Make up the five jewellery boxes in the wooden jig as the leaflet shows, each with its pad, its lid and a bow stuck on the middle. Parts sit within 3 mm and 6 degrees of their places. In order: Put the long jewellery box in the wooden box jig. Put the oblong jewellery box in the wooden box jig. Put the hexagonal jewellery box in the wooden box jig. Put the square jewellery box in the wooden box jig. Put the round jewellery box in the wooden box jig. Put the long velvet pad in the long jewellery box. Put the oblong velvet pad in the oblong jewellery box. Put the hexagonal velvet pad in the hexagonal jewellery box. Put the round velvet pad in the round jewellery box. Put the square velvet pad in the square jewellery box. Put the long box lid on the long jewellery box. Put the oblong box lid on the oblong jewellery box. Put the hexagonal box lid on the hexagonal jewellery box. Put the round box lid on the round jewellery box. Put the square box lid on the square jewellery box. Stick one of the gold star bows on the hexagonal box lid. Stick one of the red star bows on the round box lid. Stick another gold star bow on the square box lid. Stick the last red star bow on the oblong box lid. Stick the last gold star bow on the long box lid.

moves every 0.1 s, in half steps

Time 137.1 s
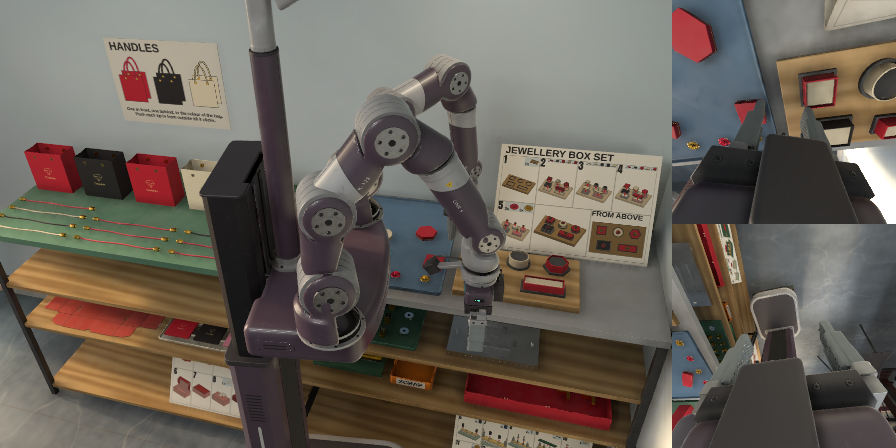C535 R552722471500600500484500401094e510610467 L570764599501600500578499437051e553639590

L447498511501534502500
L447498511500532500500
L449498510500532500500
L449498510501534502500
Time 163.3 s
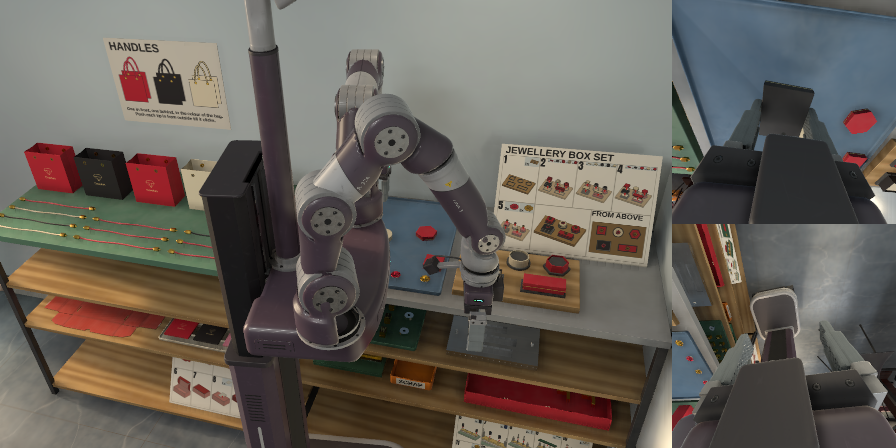C535 R552722471500600500484500401094e511610467 L516762656500600501591500459058e510643622

L553500428497536499500
L553500430498534501500
Re500502500 L555500430500534500500e548486478
L556500427499536498500
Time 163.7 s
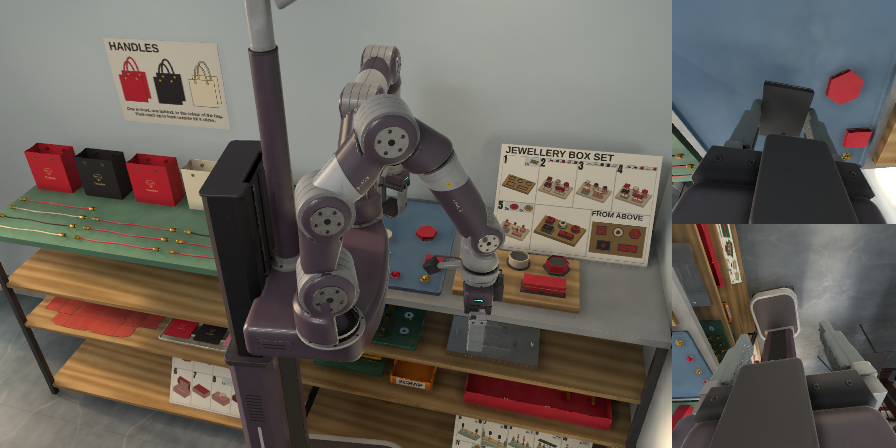C535 R552722471500600500484500401094e510610467 L528762641499600501578501437058e520639617

L556500427497536499500
L556500427497536499500
L554500426499536498500
L552498426499536498500
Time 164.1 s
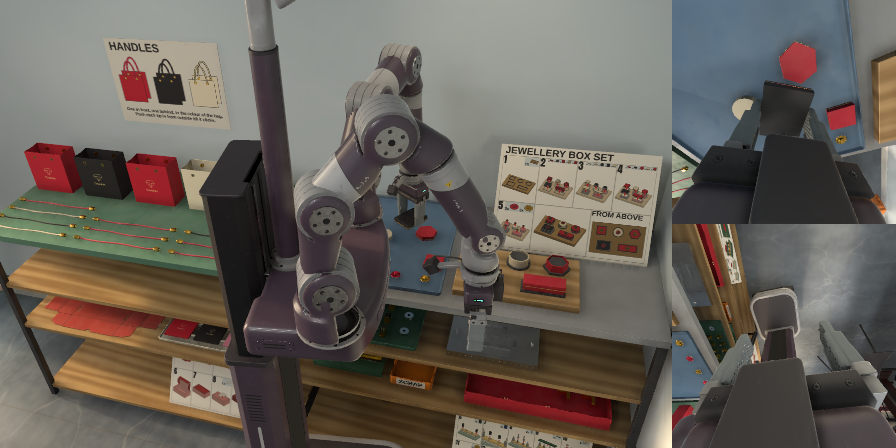C535 R552722471500600500484500401094e510610467 L541762625500600500558500418058e531638609

L554496428500536500500
L556498427498534501500
L558500427497534499500
L558500425499536498500
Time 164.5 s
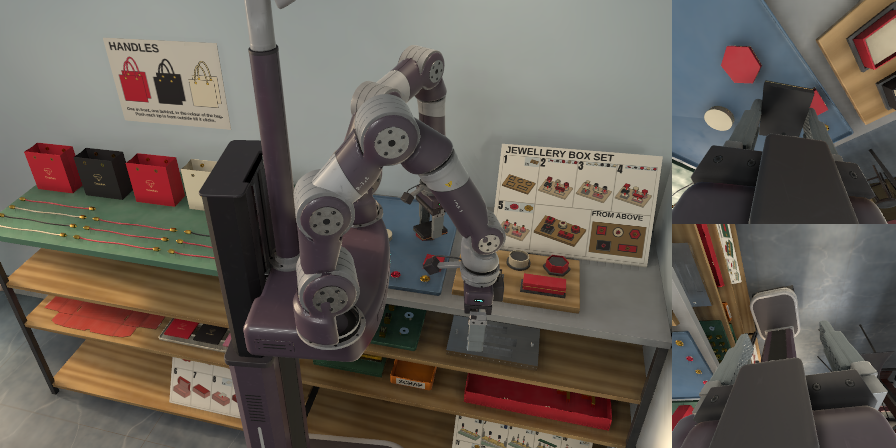C535 R552722471500600500484500401094e510610467 L553762610500600500535500406058e542637599

L556498425499536498500
L554498428497536499500
L554500428498536501500
L556500425500536500500
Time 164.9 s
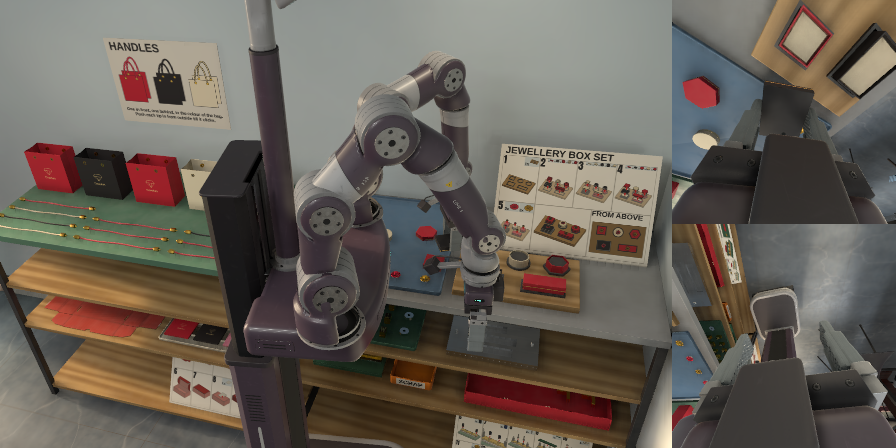C535 R552722471500600500484500401094e510610467 L565762594499600500508500400058e551637586

L558500425499534498500
L558502425497534499500
L553504428497534499500
L549508436499530498500
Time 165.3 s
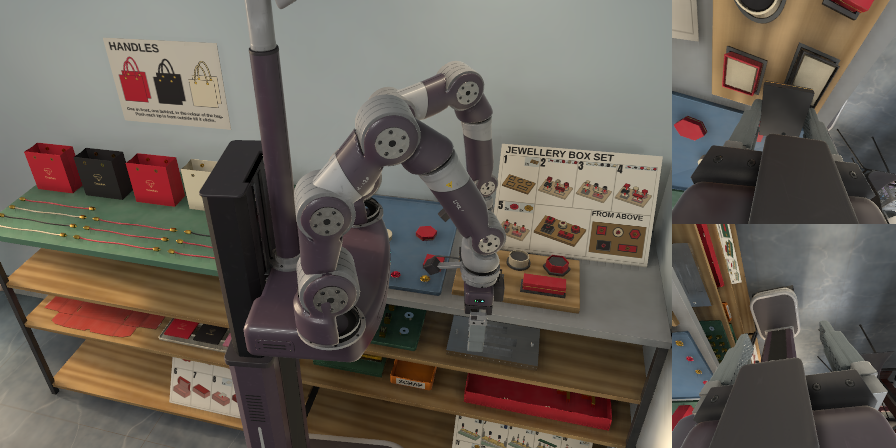C535 R552722471500600500484500401094e510610467 L576763580499600500485500401058e559639573

L539516452499522498500
L527522466497516499500
L513522483497510499500
L503516495
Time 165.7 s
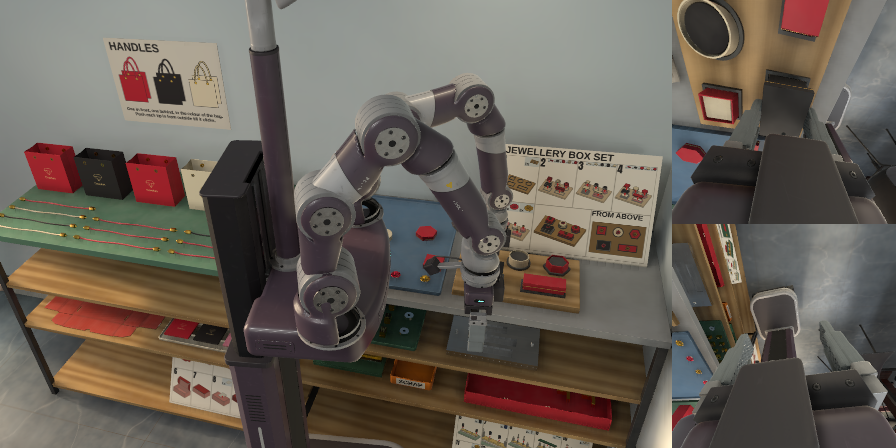C535 R552722471500600500484500401094e510610467 L584767571500600500469499405058e563644568

L498506501
hold
hold
hold
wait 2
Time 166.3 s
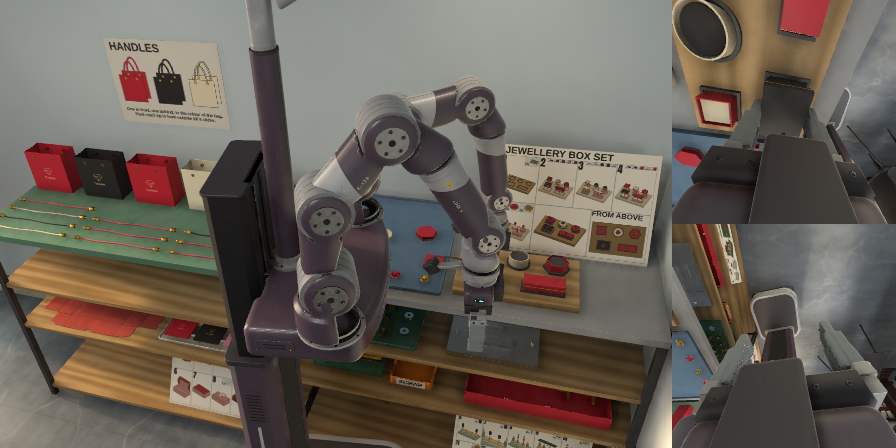C535 R552722471500600500484500401094e510610467 L584768571500600499469499405058e563644568

L497500499
hold
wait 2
L496498501
hold
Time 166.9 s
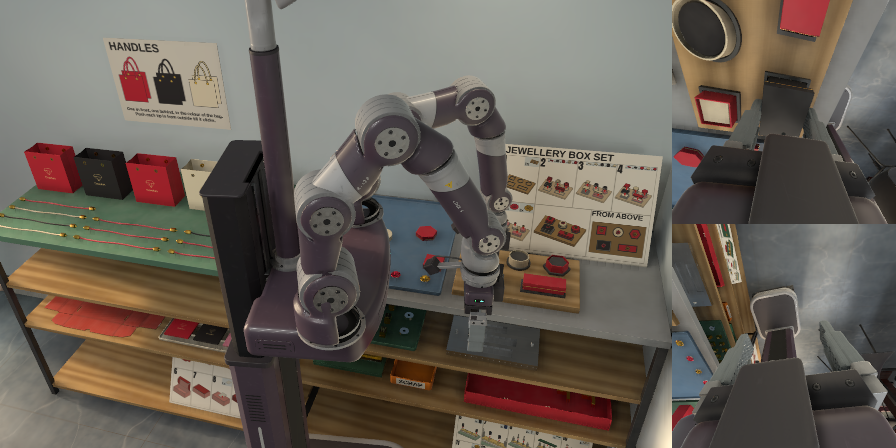C535 R552722471500600500484500401094e510610467 L584769571500600499469499405058e563645568

L498500501
L498502501
L498504501
L498504501
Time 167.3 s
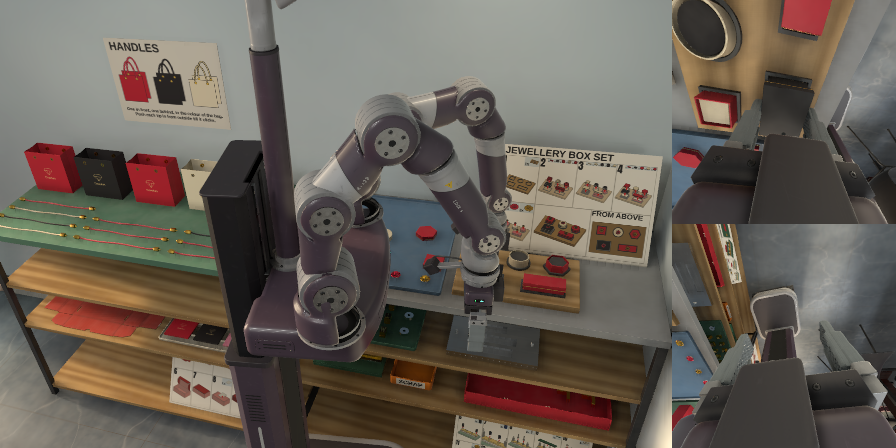C535 R552722471500600500484500401094e510610467 L584770571500600499469499405058e564645568

L498502501
hold
hold
L497502499
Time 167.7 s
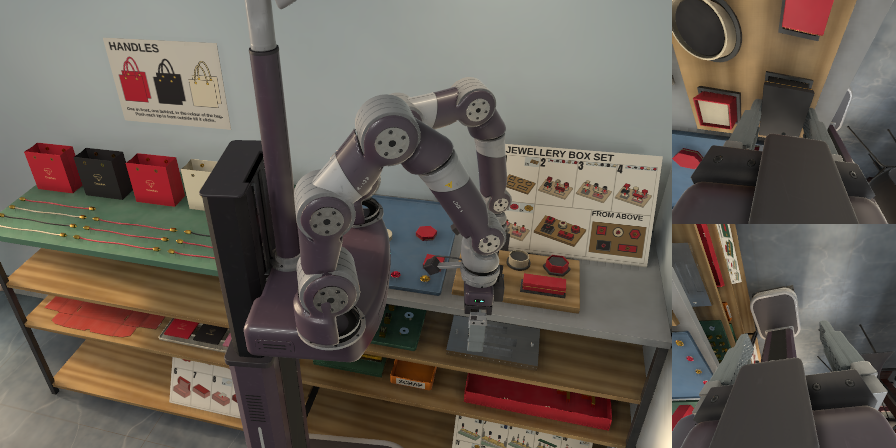C535 R552722471500600500484500401094e510610467 L584770571500600499469499405058e564646568

L497508499
L497510499
L497510499
L499510498
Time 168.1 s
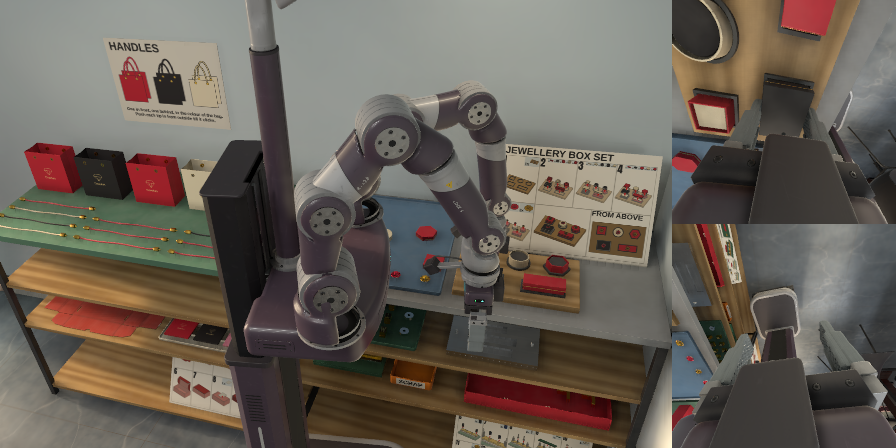C535 R552722471500600500484500401094e510610467 L584772571500600499469499405058e565648568

L499508498
hold
hold
hold
L500504500500500500514
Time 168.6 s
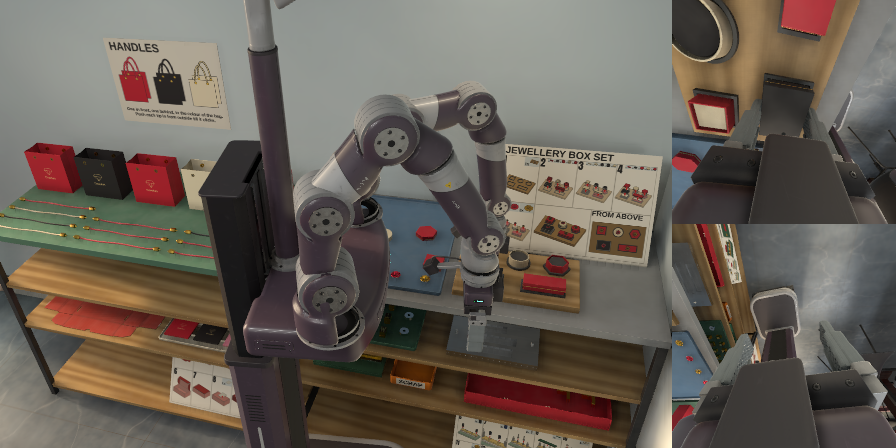C535 R552722471500600500484500401094e511610467 L584772571500600500469500405058e565648568

L500500500500500500510
hold
hold
L496496499
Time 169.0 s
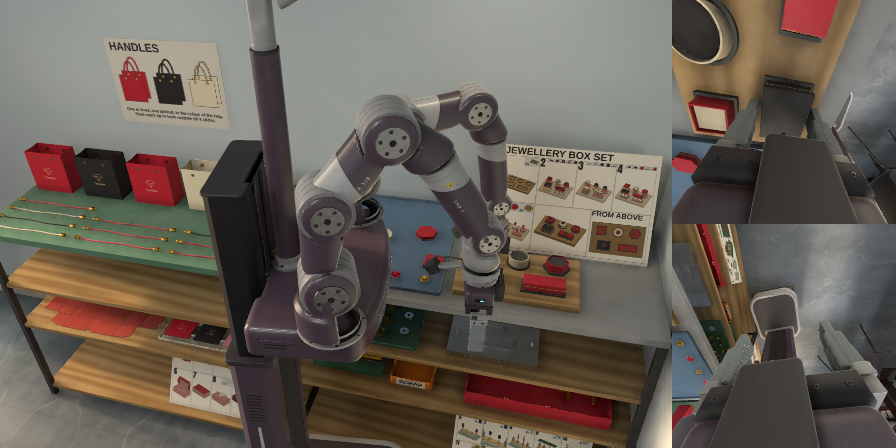C535 R552722471500600500484500401094e510610467 L584773571500600500469500405068e565648568

hold
L497492499
L498484501
L497474505
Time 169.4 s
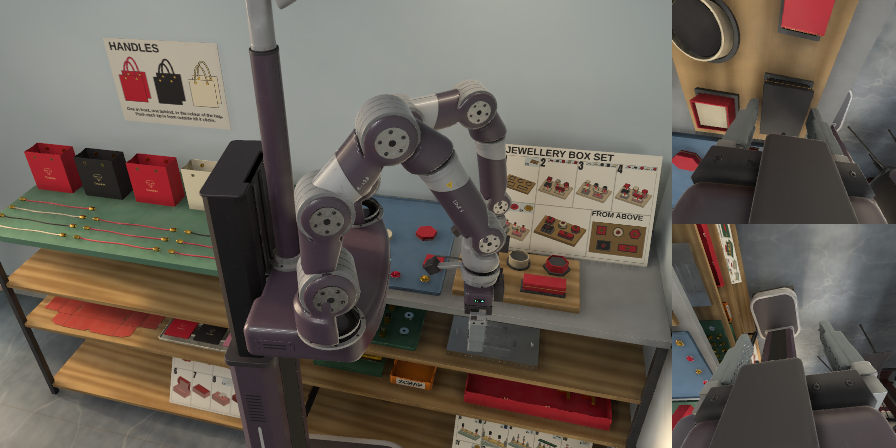C535 R552722471500600500484500401094e510610467 L584771571500600500469500405068e564647568

L494466513500498500500
L479472534500494500500
L468486557500490500500
L461494574500488500500
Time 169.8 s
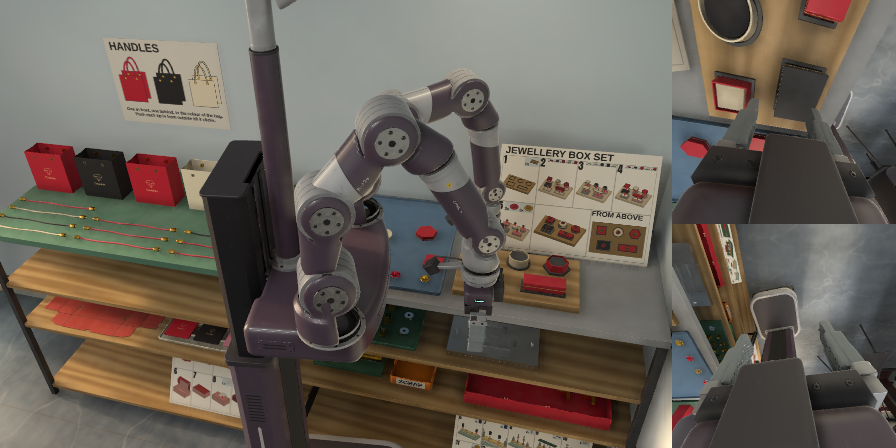C535 R552722471500600500484500401094e510610467 L580766579500600499473499404068e560642574

L459496581500488500500
L455500582503488501500
L453502582503488501500
L455502582502488499500
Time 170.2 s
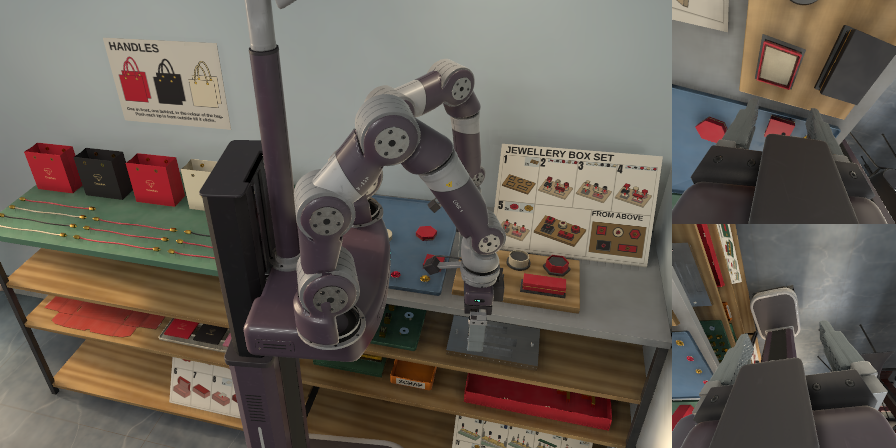C535 R552722471500600500484500401094e510610467 L571766596500600499482499402068e554641588

L457498581502488499500
L455498582501488502500
L453498582501486502500
L455498582503486501500
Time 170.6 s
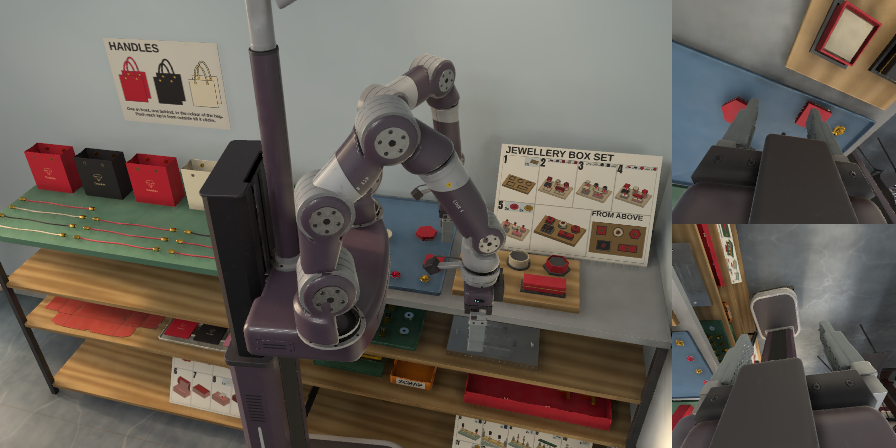C535 R552722471500600500484500401094e510610467 L561766614500600499491499400068e546642601

L456500579503488501500
L460508572502490499500
L465518560502490499500
L477528541
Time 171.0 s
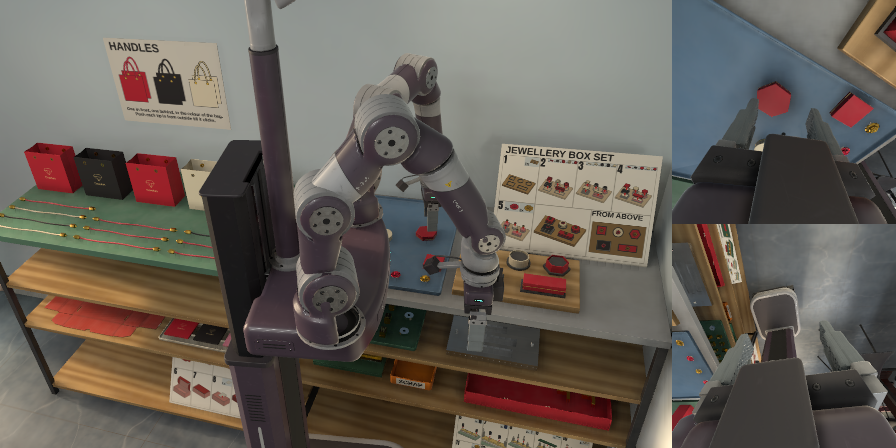C535 R552722471500600500484500401094e510610467 L554767629501600499499499400068e538645611

L488534521503496501500
L496528508
L500516500
hold
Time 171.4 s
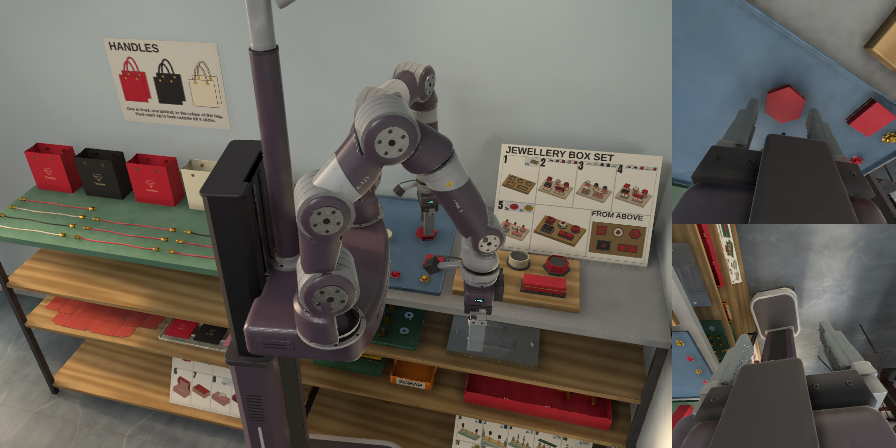C535 R552722471500600500484500401094e510610467 L552774633500600500501500400068e538651614

L499500498
hold
hold
L497504499
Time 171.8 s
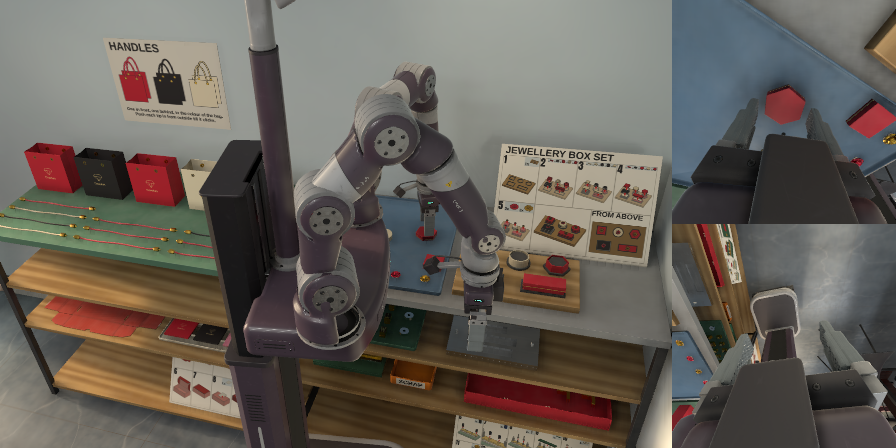C535 R552722471500600500484500401094e510610467 L552775633500600500501500400068e538651614

L497512499
L497516499
L499518498
L499516498
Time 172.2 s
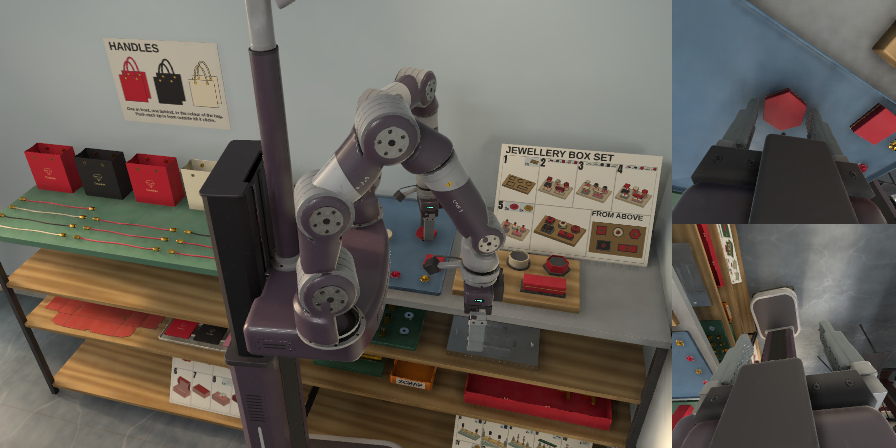C535 R552722471500600500484500401094e510610467 L552778633500600500501500400068e539655615

L497514497
hold
hold
hold
hold
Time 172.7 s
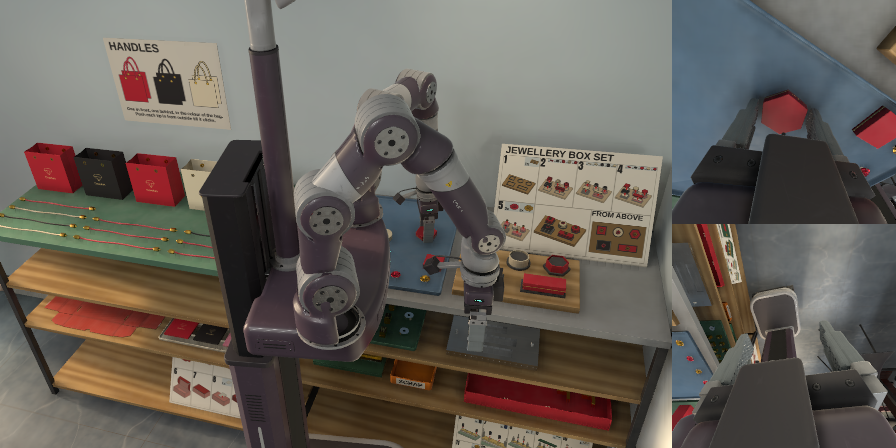C535 R552722471500600500484500401094e510610467 L552780633500600500501500400068e539656615

L499498498500500500494
hold
L498498501500500500494
hold
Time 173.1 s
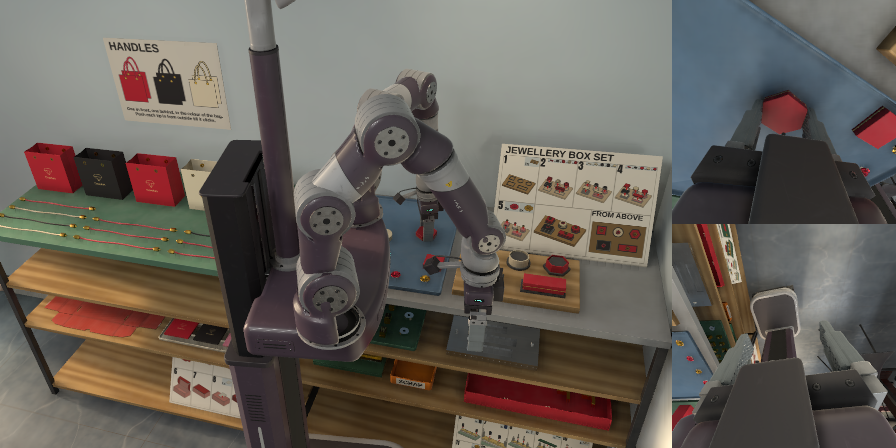C535 R552722471500600500484500401094e510610467 L552780633500600500501500400056e539656615

L499498498500500500494
hold
L499498498500500500494
hold
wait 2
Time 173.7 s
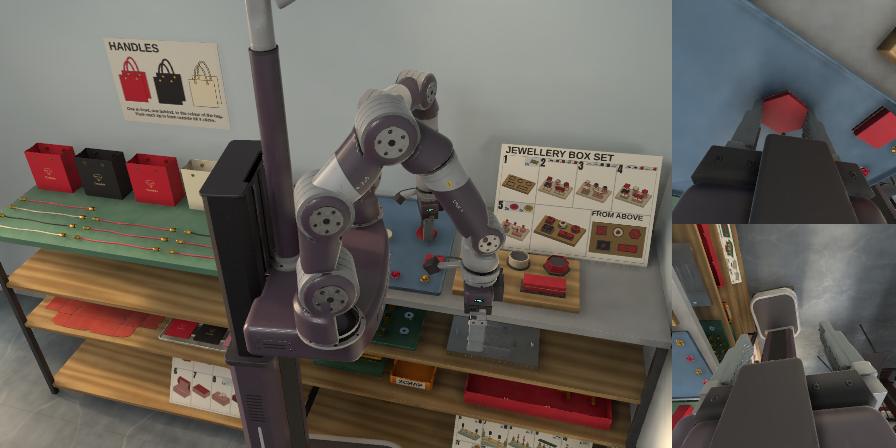C535 R552722471500600500484500401094e510610467 L552780633500600500502500400055e540656615

L497492499
L497482499
L497466499
L499452498
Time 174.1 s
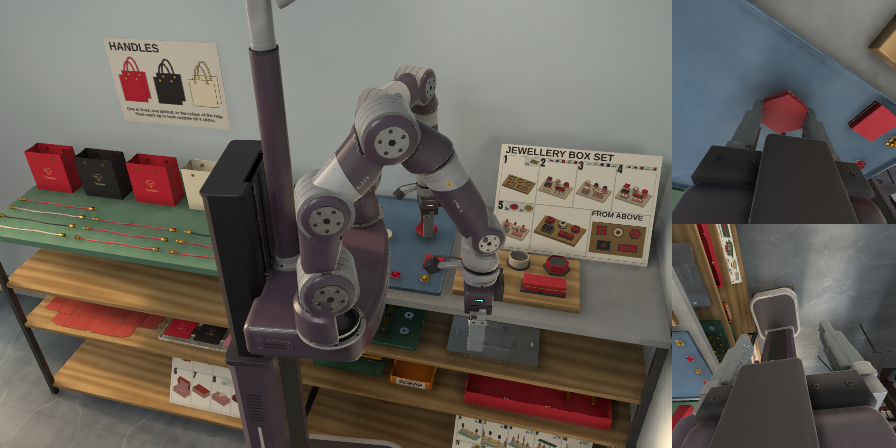C535 R552722471500600500484500401094e510610467 L552775633500600500501500400055e539653614

L503438495
L508432487500502500500
L528444464500506500500
L550464440498508501500
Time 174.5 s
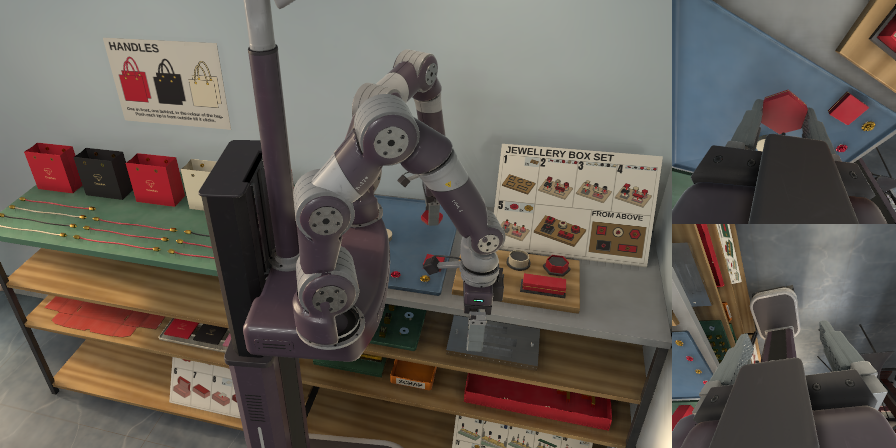C535 R552722471500600500484500401094e510610467 L556763627500600501499500400055e538642608

L560484426498508501500
L563498423499508498500
L563502423499510498500
L562502425497510499500
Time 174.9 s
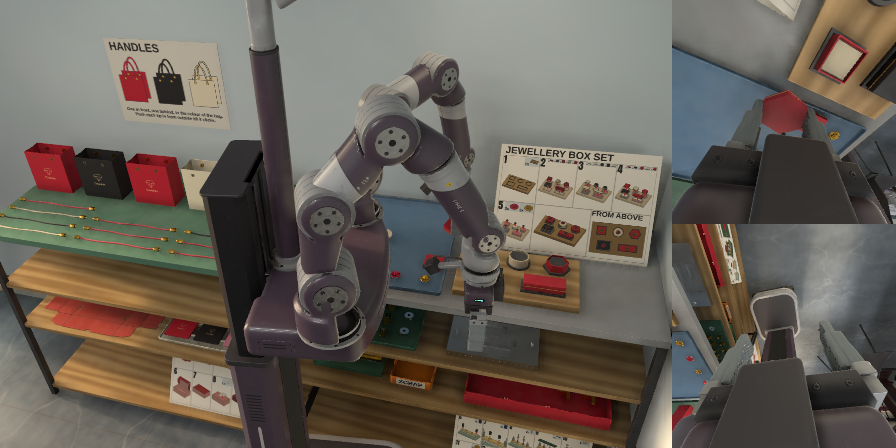C535 R552722471500600500484500401094e510610467 L570762611499600501492501400055e548640596

L565502429497510499500
L571500435499510498500
L579496445499510498500
L586496453499510498500
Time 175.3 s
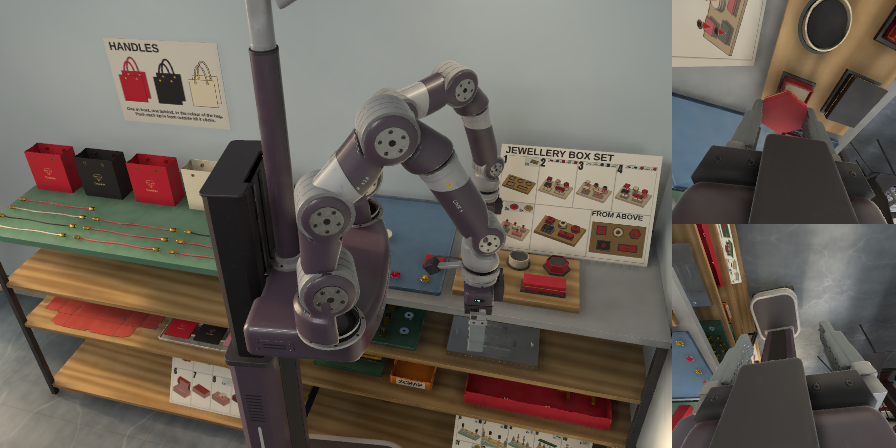C535 R552722471500600500484500401094e510610467 L587762599500600501485500401055e557642586

L588496461499510498500
L589498463497508499500
L591500464497508499500
L593500464499510498500
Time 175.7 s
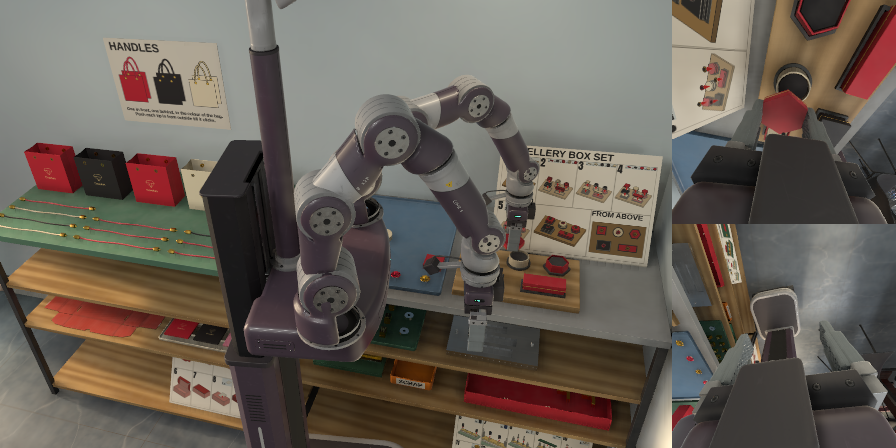C535 R552722471500600500484500401094e510610467 L607762591499600500478499402055e565649579

L593498462501510497500
L589500463499510498500
L582502467499508498500
L572506470499508498500
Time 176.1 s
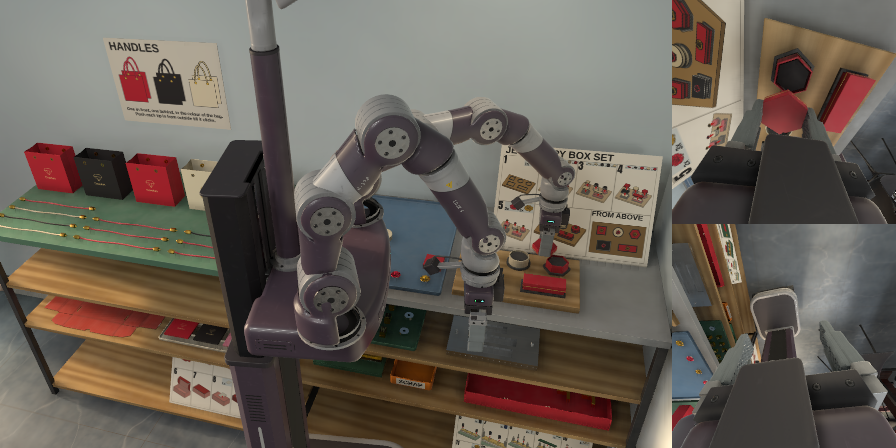C535 R552722471500600500484500401094e510610467 L624762585499600500472500404055e572660573

L554518478
L536526486501504497500
L518524492
L504518494
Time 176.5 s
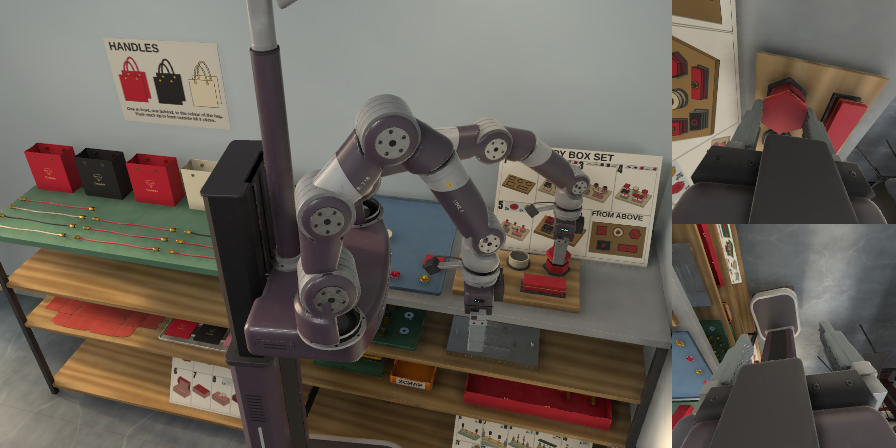C535 R552722471500600500484500401094e510610467 L633767581499600500469500405055e576671571

L499508496499500498500
L497502499
hold
hold
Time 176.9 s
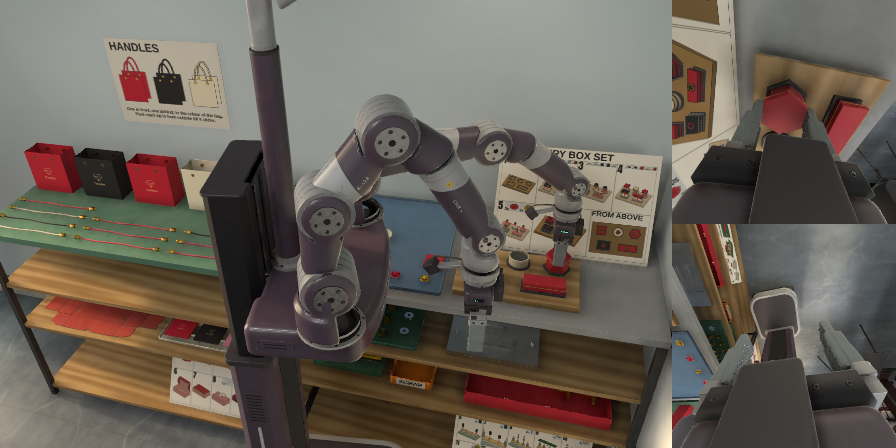C535 R552722471500600500484500401094e510610467 L633768581500600500469500405055e576673571

L497500499
L497502497
L497502497
L497500497
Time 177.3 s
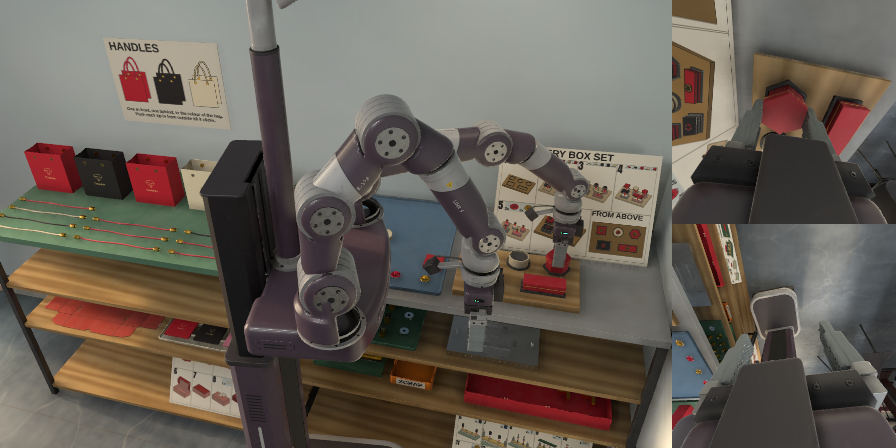C535 R552722471500600500484500401094e510610467 L633769581500600500469500405055e576673571

hold
hold
hold
L499498498
L499500498
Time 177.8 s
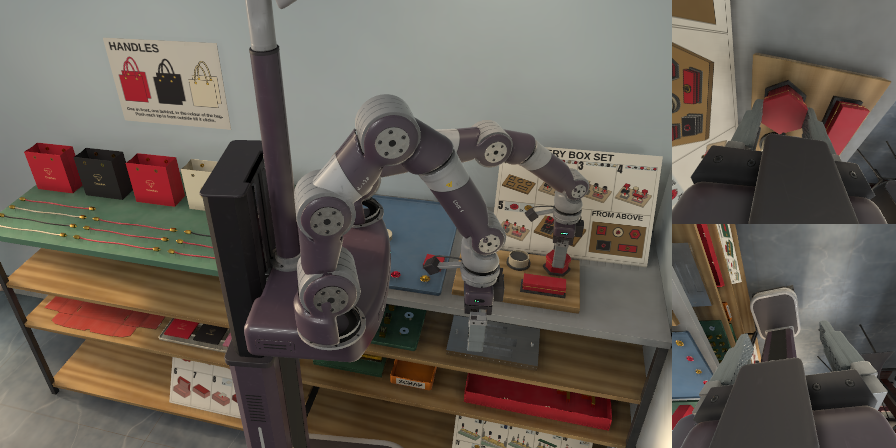C535 R552722471500600500484500401094e510610467 L633769581500600500469500405055e576673571

L499502498
L500502500
L498504501
L497506499
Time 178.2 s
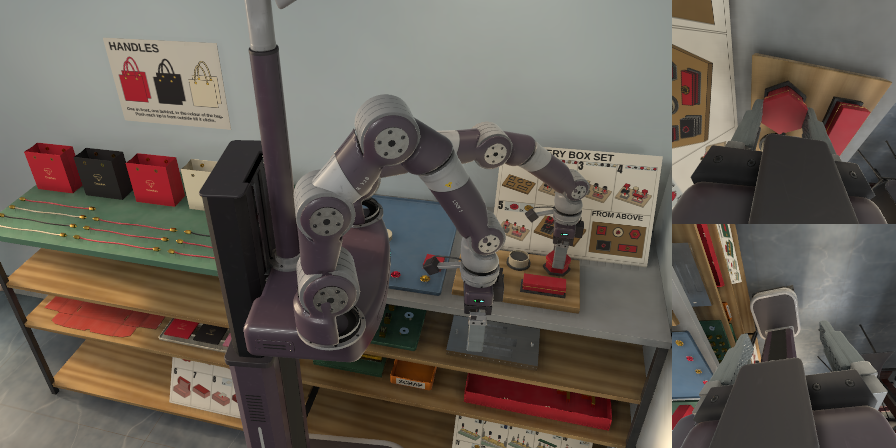C535 R552722471500600500484500401094e510610467 L633770581500600500469500405055e576674571

hold
hold
hold
hold
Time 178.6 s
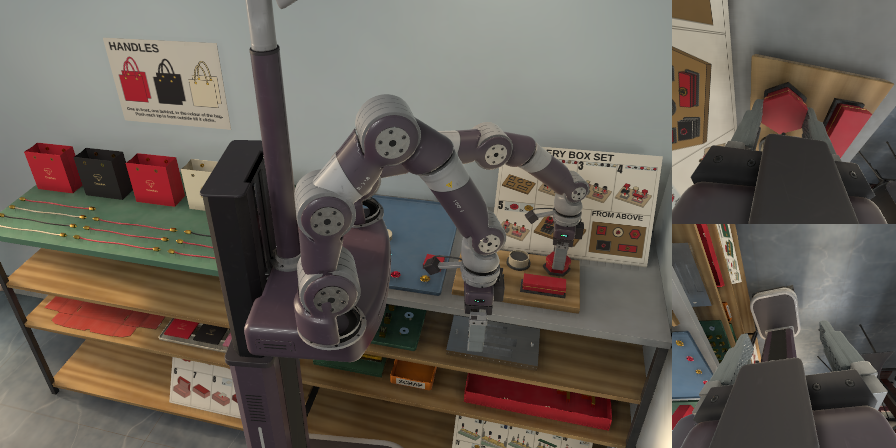C535 R552722471500600500484500401094e510610467 L633771580500600500469500405055e576675571

hold
L497502499
L497506499
L497508499
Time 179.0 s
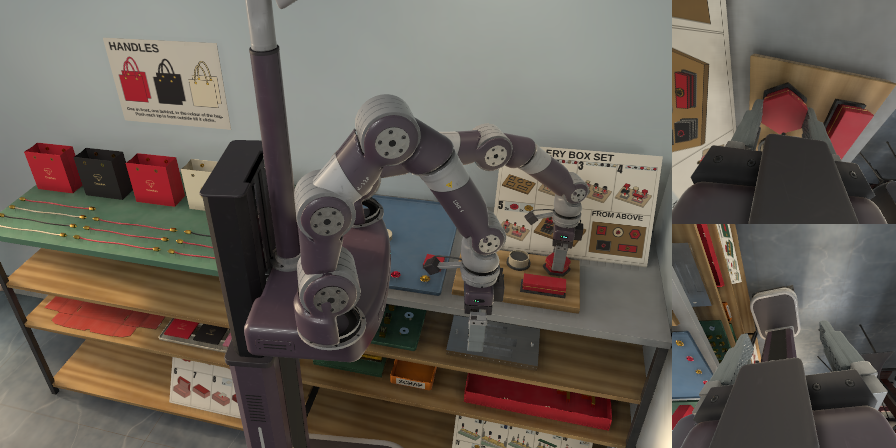C535 R552722471500600500484500401094e510610467 L633772580500600500469500405055e576675571

L498508501
L498506501
L498508501
hold
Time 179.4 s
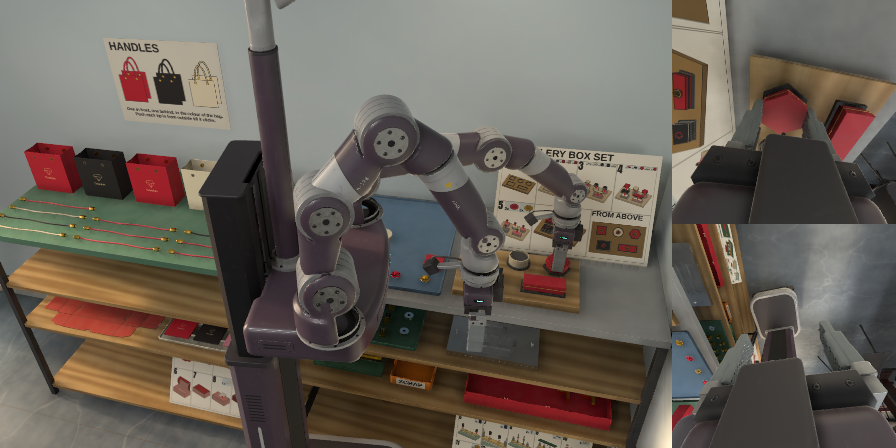C535 R552722471500600500484500401094e510610467 L633772580500600500469500405055e576677571

hold
L497508499
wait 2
L498504501500502500515
L498500501
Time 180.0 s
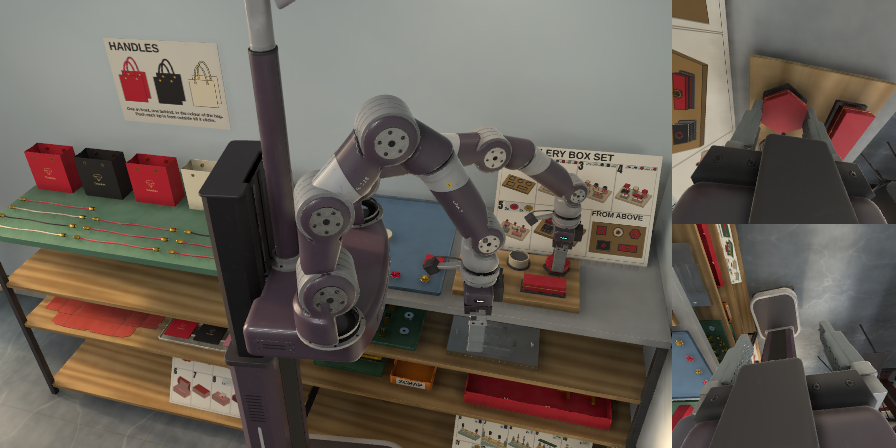C535 R552722471500600500484500401094e510610467 L633772580500600500469500405056e576677571

L500496500499500498500
L497494499
hold
L497494499
